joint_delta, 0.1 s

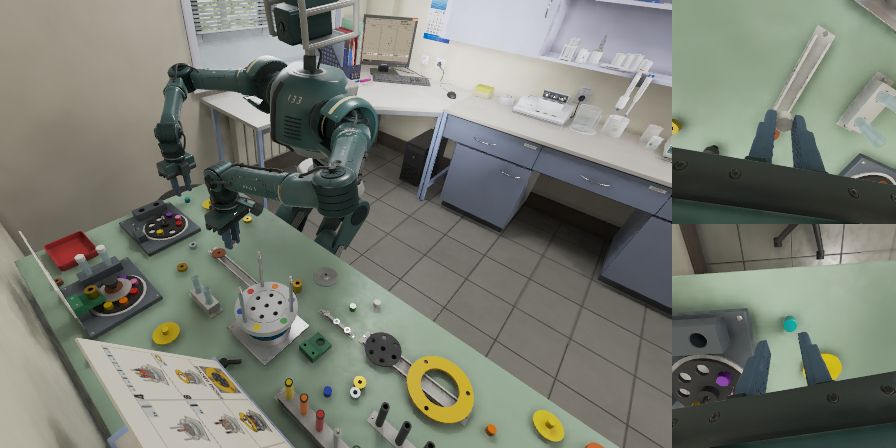R joints 86 51 -103 113 -98 75 133, 409 -206 59, 0 1 -100, -94 -34 0, 33. L joints 95 47 -105 116 88 -78 3, 401 177 104, 0 -1 -100, 91 42 0, 18. Torso joints 386. Base. Camera 630 855 739, -51 -58 -63, -78 62 7

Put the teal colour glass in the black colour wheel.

R491517491512487490494500 L517518503399533488376482 T502 B500500500
